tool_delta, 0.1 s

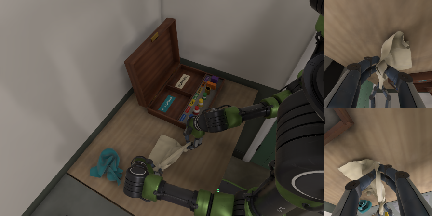R 92 894 486, -17 98 -13, 61 0 -79, 0, tips 0 -5 147, 12 5 148, -12 6 148. L -54 894 364, 40 88 25, -53 0 85, 0, tips 0 8 147, 12 -5 148, -12 -5 148. Base. Camera 983, -3 79 61, 100 3 0

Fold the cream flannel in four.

R502505504500501499500t500511494i500490496m500492496 L502495505500500500500t500489495i500509496m500510496 B500500500
